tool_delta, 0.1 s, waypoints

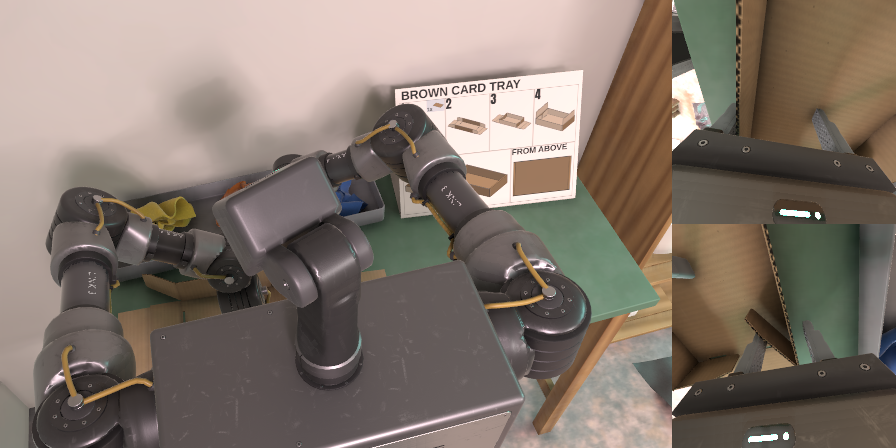R -95 1157 765, 0 100 0, -17 0 98, 51. L -165 1188 602, 10 99 2, -21 0 98, 85. Base. Camera 1203, -2 79 61, 100 2 0

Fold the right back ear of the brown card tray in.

R495496500500500500501 L504498510505500499499 B500500500
